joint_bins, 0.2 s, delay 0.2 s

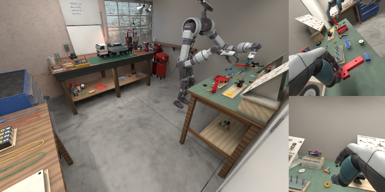R joints 16 14 -2 130 21 -61 25, 639 -157 1052, 48 41 -78, 87 -13 47, 42, tips 21 26 153, 30 89 154, 6 89 154. L joints 45 37 -23 92 74 -85 -49, 685 251 938, 0 0 -100, -29 96 0, 16, tips 21 -39 153, 30 -75 155, 5 -75 154. Torso joints 542. Base. Camera 1091 -1799 1474, -66 51 -55, 61 79 0

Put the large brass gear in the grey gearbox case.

119 128 122 122 141 153 139 91 128 128 128 128 128 128 128 128 128 120 128 132 148 112 139 158 2 127 129 128 128 127 128 128 127 128 128 128 128 128
